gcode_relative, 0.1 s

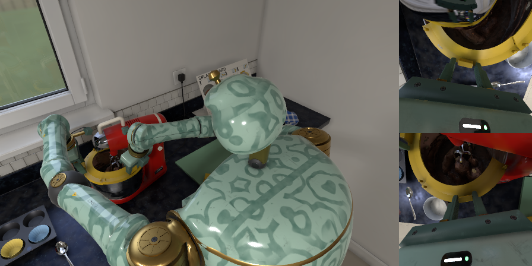R 503 92 204, 39 11 -91, 27 -96 1, 31. L 638 238 197, 6 -19 -98, -97 24 -10, 44. Base. Camera -191 335 899, 62 -50 -61, -63 -78 0

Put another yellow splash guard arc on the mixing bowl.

T1 G91 G1 X-0.3 Y0.1 Z-1.3 A0.0 B0.0 C0.0 S0.0
